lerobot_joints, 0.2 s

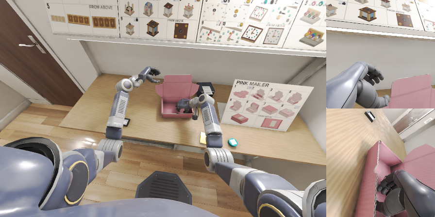R joints -5 34 0 55 35 -68 -83, 593 -63 799, 23 -3 -97, 23 97 3, 23, tips 15 28 125, 21 66 126, 4 66 125, -13 66 122, -27 69 109. L joints 18 31 -16 80 52 -43 2, 668 120 1027, 40 -69 -60, -89 -14 -43, 39, tips 15 -20 124, 21 -74 125, 4 -74 125, -13 -75 122, -28 -76 109. Torso joints 620. Base. Camera 104 10 1472, 59 8 -81, 14 -99 0
{"right_j1.pos": -4.7, "right_j2.pos": 34.5, "right_j3.pos": -0.4, "right_j4.pos": 55.4, "right_j5.pos": 35.4, "right_j6.pos": -67.8, "right_j7.pos": -83.1, "right_grip.pos": 24, "right_thumb_x.pos": 15.0, "right_thumb_y.pos": 27.8, "right_thumb_z.pos": 124.8, "right_index_x.pos": 20.8, "right_index_y.pos": 65.9, "right_index_z.pos": 125.6, "right_middle_x.pos": 3.9, "right_middle_y.pos": 65.7, "right_middle_z.pos": 125.3, "right_ring_x.pos": -12.6, "right_ring_y.pos": 66.3, "right_ring_z.pos": 122.0, "right_little_x.pos": -27.3, "right_little_y.pos": 68.8, "right_little_z.pos": 108.8, "left_j1.pos": 17.7, "left_j2.pos": 31.2, "left_j3.pos": -16.5, "left_j4.pos": 79.9, "left_j5.pos": 52.4, "left_j6.pos": -43.3, "left_j7.pos": 2.2, "left_grip.pos": 40, "left_thumb_x.pos": 15.2, "left_thumb_y.pos": -20.1, "left_thumb_z.pos": 124.2, "left_index_x.pos": 21.4, "left_index_y.pos": -74.1, "left_index_z.pos": 125.3, "left_middle_x.pos": 4.1, "left_middle_y.pos": -73.7, "left_middle_z.pos": 125.4, "left_ring_x.pos": -12.7, "left_ring_y.pos": -74.8, "left_ring_z.pos": 122.0, "left_little_x.pos": -27.8, "left_little_y.pos": -76.3, "left_little_z.pos": 108.8, "t1.pos": 619.6, "forward.pos": 0.0, "left.pos": 0.0, "turn_left.pos": 0.0}

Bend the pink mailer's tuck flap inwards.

{"right_j1.pos": -4.8, "right_j2.pos": 34.4, "right_j3.pos": -0.4, "right_j4.pos": 53.9, "right_j5.pos": 35.4, "right_j6.pos": -67.1, "right_j7.pos": -83.7, "right_grip.pos": 26, "right_thumb_x.pos": 17.0, "right_thumb_y.pos": 27.5, "right_thumb_z.pos": 124.7, "right_index_x.pos": 21.0, "right_index_y.pos": 69.9, "right_index_z.pos": 126.4, "right_middle_x.pos": 3.9, "right_middle_y.pos": 65.4, "right_middle_z.pos": 125.4, "right_ring_x.pos": -12.6, "right_ring_y.pos": 66.3, "right_ring_z.pos": 122.0, "right_little_x.pos": -27.3, "right_little_y.pos": 68.6, "right_little_z.pos": 108.8, "left_j1.pos": 17.6, "left_j2.pos": 31.4, "left_j3.pos": -16.5, "left_j4.pos": 79.5, "left_j5.pos": 52.3, "left_j6.pos": -43.3, "left_j7.pos": 2.2, "left_grip.pos": 65, "left_thumb_x.pos": 15.2, "left_thumb_y.pos": -6.1, "left_thumb_z.pos": 126.2, "left_index_x.pos": 22.4, "left_index_y.pos": -90.1, "left_index_z.pos": 127.3, "left_middle_x.pos": 5.1, "left_middle_y.pos": -87.7, "left_middle_z.pos": 127.4, "left_ring_x.pos": -11.7, "left_ring_y.pos": -56.8, "left_ring_z.pos": 111.0, "left_little_x.pos": -25.8, "left_little_y.pos": -65.3, "left_little_z.pos": 106.8, "t1.pos": 619.0, "forward.pos": 0.1, "left.pos": 0.0, "turn_left.pos": 0.0}
